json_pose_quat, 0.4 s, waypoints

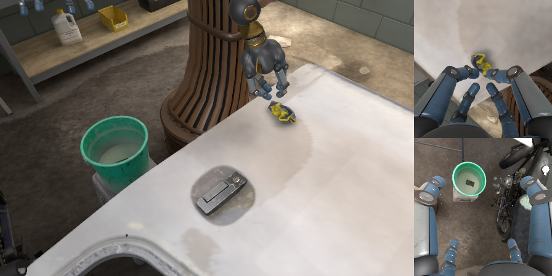R 637 35 1153, 29 38 -88, 76 -65 -3, 195, tips 0 -110 179, 109 0 179, 0 109 179, -109 0 179. L 270 658 968, -25 26 -93, 96 -5 -28, 28, tips 0 24 179, 24 0 179, 0 -24 179, -24 0 179. Camera 908 1099 1599, -42 -52 -75, -75 66 -4
{"right": {"position": [0.637, 0.035, 1.153], "rotation": [0.116, -0.882, -0.401, -0.218], "gripper": 0.195, "thumb": [0.000, -0.110, 0.179], "index": [0.109, 0.000, 0.179], "middle": [0.000, 0.109, 0.179], "ring": [-0.109, 0.000, 0.179]}, "left": {"position": [0.270, 0.658, 0.968], "rotation": [0.186, -0.725, -0.663, 0.004], "gripper": 0.028, "thumb": [0.000, 0.024, 0.179], "index": [0.024, 0.000, 0.179], "middle": [0.000, -0.024, 0.179], "ring": [-0.024, 0.000, 0.179]}}

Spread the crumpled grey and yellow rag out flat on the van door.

{"left": {"position": [0.262, 0.665, 0.969], "rotation": [0.191, -0.724, -0.663, 0.010], "gripper": 0.029, "middle": [0.000, -0.024, 0.178], "ring": [-0.024, 0.000, 0.178]}}
